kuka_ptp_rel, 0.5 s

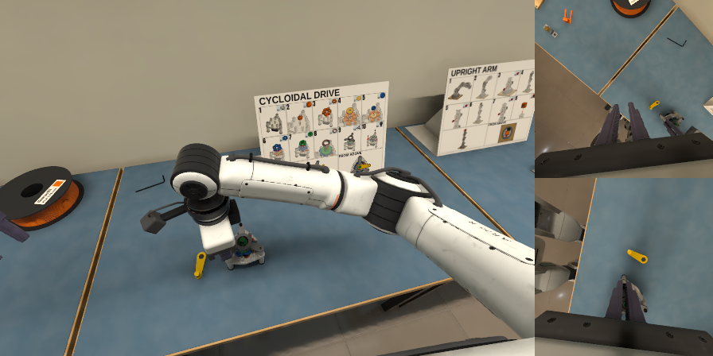R joints 61 3 -74 95 61 -105 162, 371 51 95, 0 0 -100, 98 21 0, 7. L joints 109 74 -83 125 -71 107 -71, 330 311 305, 0 0 -100, 82 -58 0, 21. Torso joints 389. Base. Head -9 48. Camera 148 -12 577, 66 -10 -74, -15 -99 0

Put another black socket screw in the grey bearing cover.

R: PTP_REL {A1 0.02, A2 -0.06, A3 -0.01, A4 -0.16, A5 -0.02, A6 0.05, A7 -0.15}
R: GRIP(14.8)
